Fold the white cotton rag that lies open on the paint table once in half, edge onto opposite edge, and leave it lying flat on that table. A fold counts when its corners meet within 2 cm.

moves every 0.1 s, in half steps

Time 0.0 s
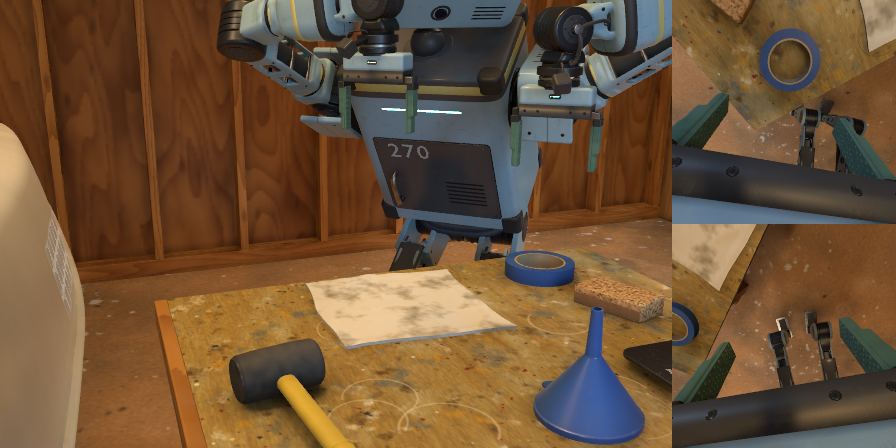C516 R516548565500600501411500546110e455506609 L587560539500600500411500546110e660497564

R500500500500500500494 L500500500500500500494
R494504489498502502500 L490504498500506502500
R485512473493504505490 L474508497500514502489
R474520454491506506500 L456514494497524504500
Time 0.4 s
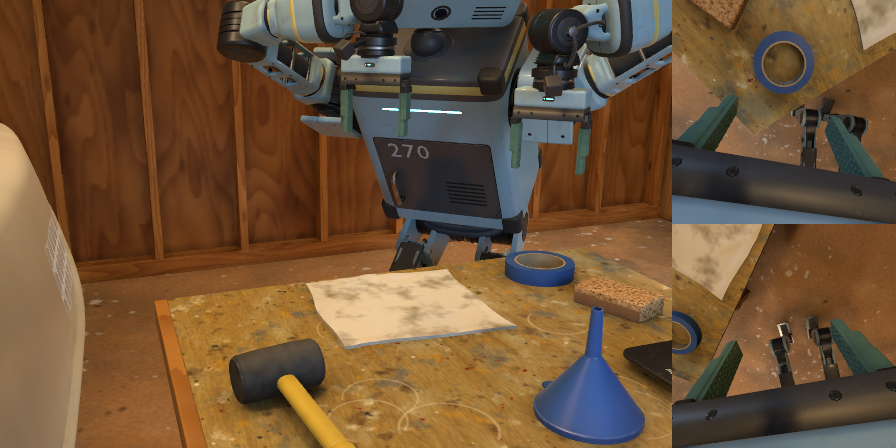C516 R515549562498600498412499548094e455506609 L585561539500600500413500550093e658496563

R469528441486508509490 L441518490497532506490
R466534434484508511500 L435522489496536507500
R466536434484508511490 L437524490495538507489
R466538436484508511500 L438528492495538507500
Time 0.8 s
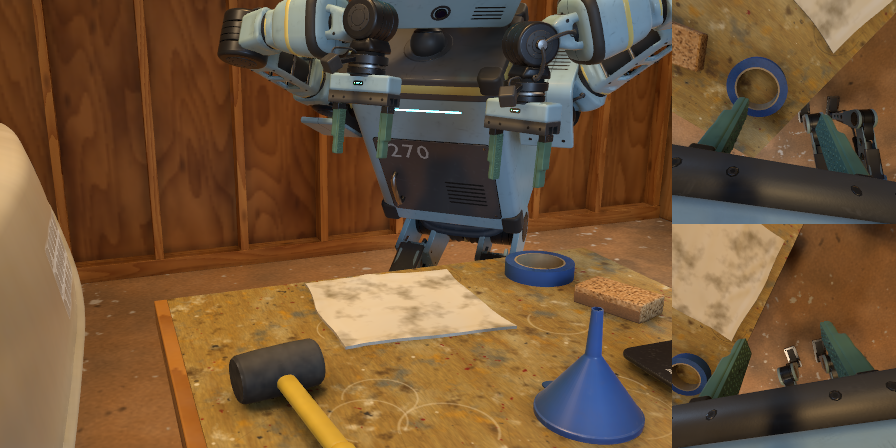C516 R508556549491599489415498553074e456509606 L572565537495600498429498571071e648494557

R467544439484510511490e506512491 L436530492497536507490
R466548442484510511500 L439532490497536507500
R470550443484508511490 L443536491497538507490
R472556448484508511500 L445540491497536507500
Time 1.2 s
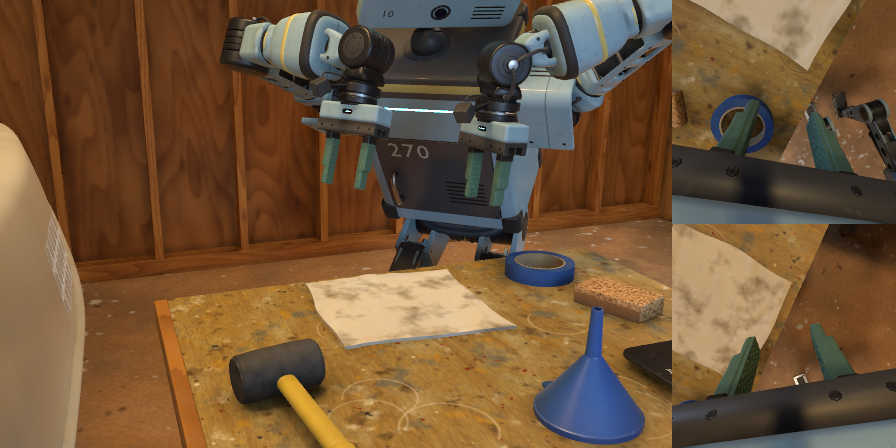C516 R500568535480595477420497559054e458513604 L557574535489599497455497589051e637495550

R473560450484508511490 L447544492495536507489e465538462
R474562454484510511500 L449546492495536507500e467546461
R480566457484510509492 L454550493496536507491e470548464
R483566464484508509500 L458550494497536507500e474544468
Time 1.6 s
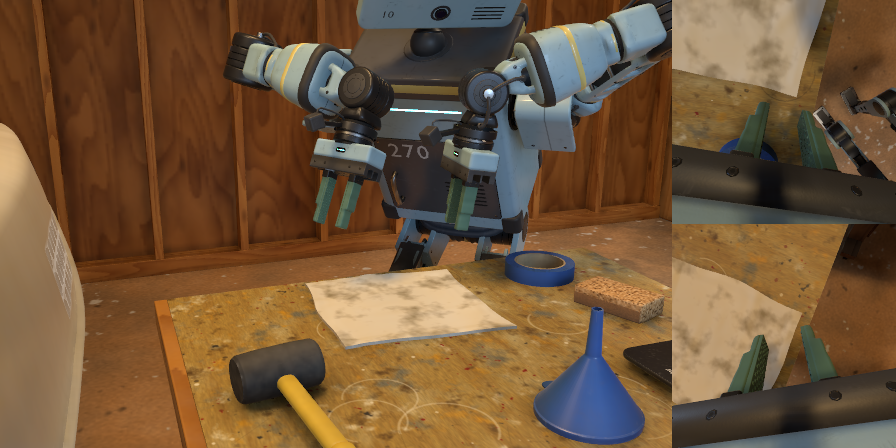C516 R494581525471590468424499565036e460520600 L546584533483599498480498598031e629503542

R483566470484506509495 L464552495497534507496e481554470
R488556477486506508500 L473544495497528506500e487550475
R493544484491506506500 L482536497497522504500e491534484
R496526491493504505500 L490520498497514504500
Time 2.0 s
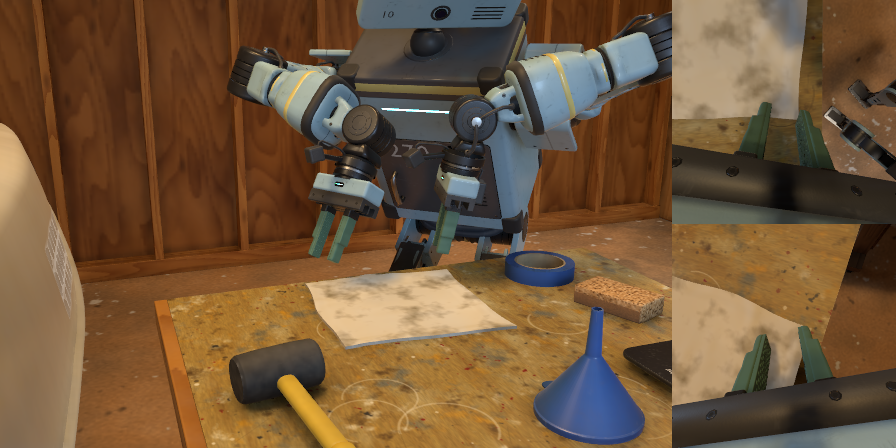C516 R492593520464585462427500568031e462526598 L541593532480598500500500600027e625513537

L498510502
hold
L500500500
R500500500
R493516497 L498518502
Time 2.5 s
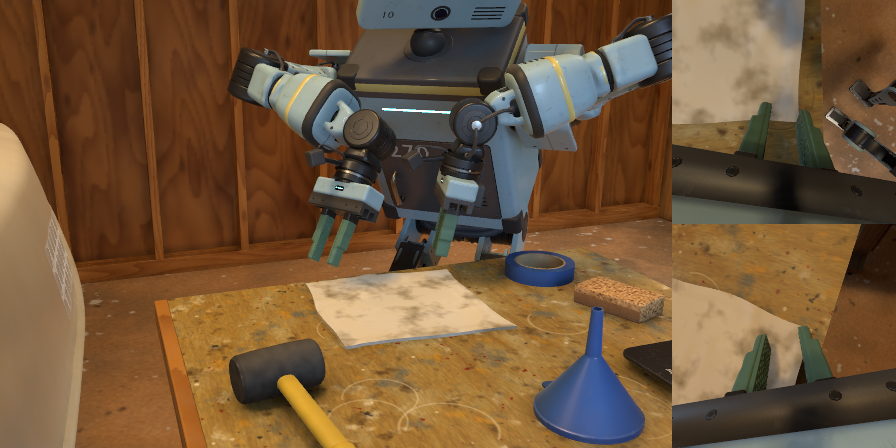C516 R492593520464585461427500569031e462527597 L541594533479598500501500600027e625513537

R478542490500504500500 L493546505e491536486
R478552490 L493556505e489546484
R489542494 L496544501e496534489
R498528500500500500500 L500528502500502500500
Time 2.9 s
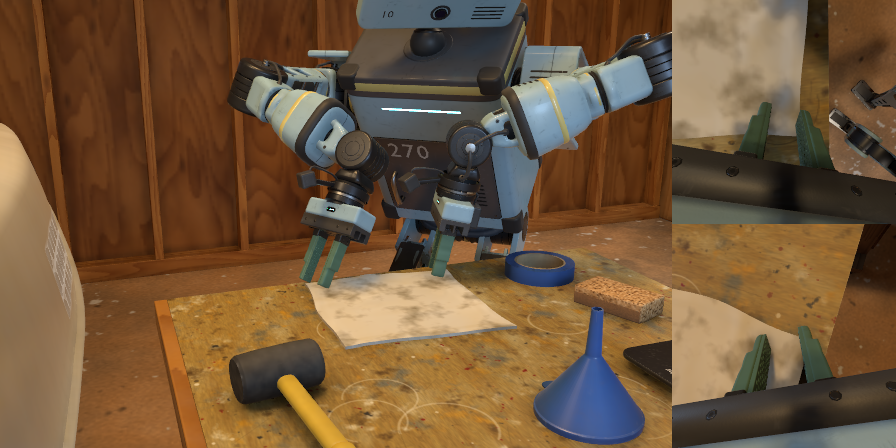C516 R488602519463585462429500570031e462532597 L539603533479598500501500600027e623520534

R502522502 L500522502
R500520502 L502524502500500500497
L502524502502500498490
L502524500502500498500
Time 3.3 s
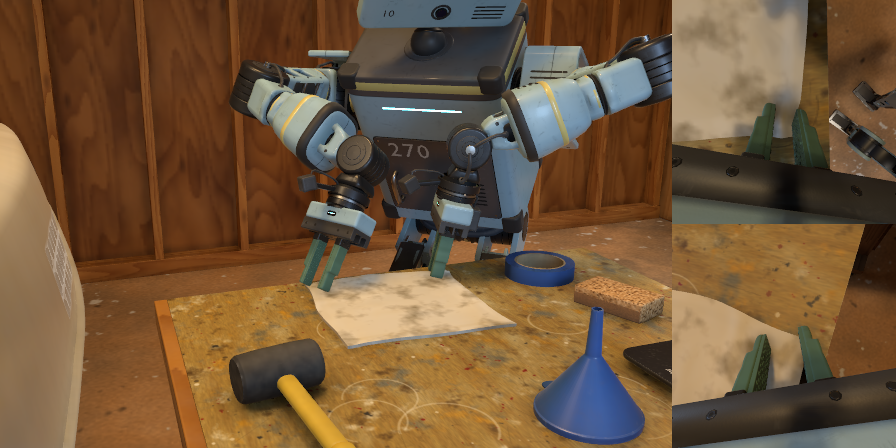C516 R488603519462584461429501570031e463533596 L539604534479598499502501600018e623521534

L502524498502500498508
hold
hold
R500520500504500499490 L502522500502500498493
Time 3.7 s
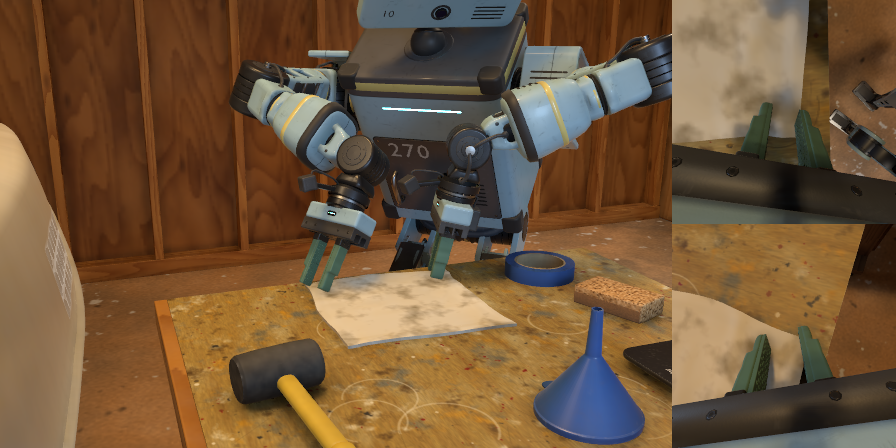C516 R488603519462584461429500570031e463533596 L539604533479598499502501600025e623521534

R504516499 L503518496
R507512495503500496490 L502514492502500498490
R510512492503500496490 L502512488
R510512490502500498491 L502512488500500498495
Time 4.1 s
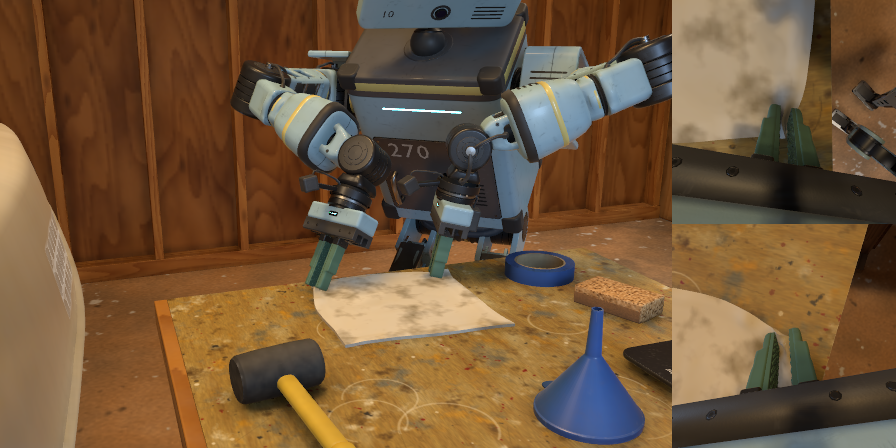C516 R489603518462584462429500570012e464533596 L539604533479598500502500600009e623521534

R508512491502500498494 L502512488500500500495
R505512493 L504512491
L503512493
R503512496
